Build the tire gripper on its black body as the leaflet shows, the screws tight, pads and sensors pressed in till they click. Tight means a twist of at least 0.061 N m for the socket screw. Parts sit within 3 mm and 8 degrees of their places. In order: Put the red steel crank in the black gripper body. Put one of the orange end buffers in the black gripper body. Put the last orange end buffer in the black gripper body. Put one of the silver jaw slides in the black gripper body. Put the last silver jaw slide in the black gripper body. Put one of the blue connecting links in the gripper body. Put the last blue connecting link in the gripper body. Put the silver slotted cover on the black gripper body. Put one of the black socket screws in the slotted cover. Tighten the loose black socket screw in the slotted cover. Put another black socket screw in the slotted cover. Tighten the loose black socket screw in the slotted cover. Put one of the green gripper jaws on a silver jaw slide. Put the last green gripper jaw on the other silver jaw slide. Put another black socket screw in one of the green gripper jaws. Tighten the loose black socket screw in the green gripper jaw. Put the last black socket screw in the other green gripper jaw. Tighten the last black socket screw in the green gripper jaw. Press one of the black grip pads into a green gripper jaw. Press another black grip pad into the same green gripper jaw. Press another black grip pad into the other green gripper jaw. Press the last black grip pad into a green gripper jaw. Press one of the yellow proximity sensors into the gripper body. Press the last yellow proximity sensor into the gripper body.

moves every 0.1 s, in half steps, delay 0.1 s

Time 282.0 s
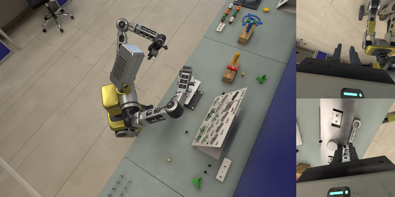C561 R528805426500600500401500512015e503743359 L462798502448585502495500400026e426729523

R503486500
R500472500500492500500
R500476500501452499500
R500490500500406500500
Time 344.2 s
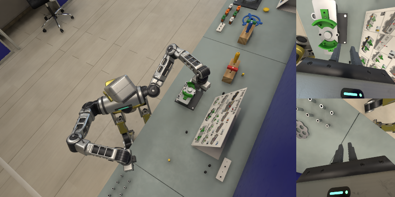C561 R428790295500600500490500599016e359742323 L548785400500600500565500424030e516747458

B500500421
B500500421
B500500423
B500500426
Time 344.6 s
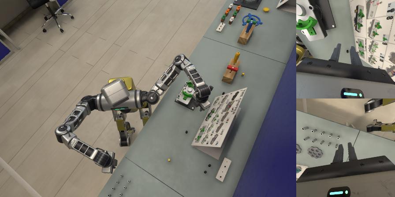C561 R401790295500600500513500599016e340742338 L542785369500600500546500411030e524747433

B500500432
B500500439
B500500447
B500500456
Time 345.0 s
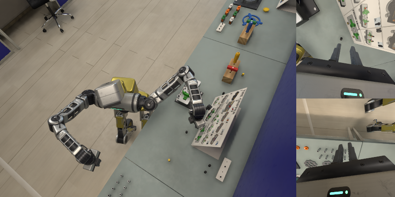C561 R379790300500600500532500595016e328742354 L531785345500600500528500404030e527747412

R501500499 L501500501 B500500467
B500500479
B500500490
R503500500 L501500501
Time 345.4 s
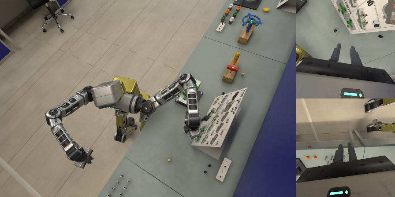C561 R369790303500600500541500591016e324742360 L525785335500600500519500402030e526747405

hold
hold
hold
L510478469500494497496
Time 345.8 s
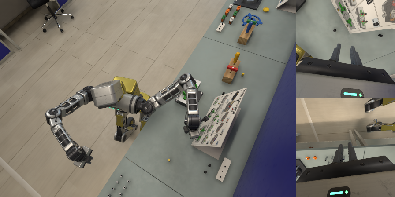C561 R370790303500600500541500591016e325742359 L525785335500600500519500402030e526747405

L523460436500490494500
L528468412502488493500
L531486406502486493500e500468405
L538496405502486493500e491466405
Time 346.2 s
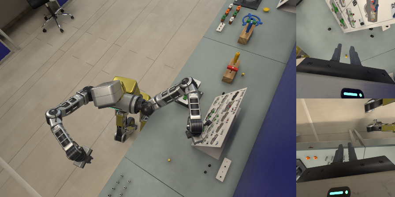C561 R369790303500600500541500591016e325742360 L530779321503600501526500404026e527741388

L547498406502488493500
L559500413500488492500
L573502425500488492500
L586500443500486492500
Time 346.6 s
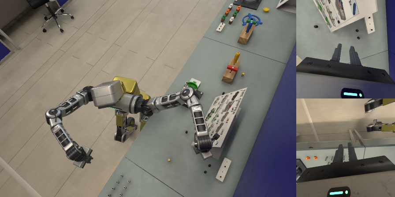C561 R369790303500600500541500591016e325742360 L541779302508600504536501407026e525738368

L594502457502486493500
L593506469502488493500
L590510477502490493500
L577520484502490493500
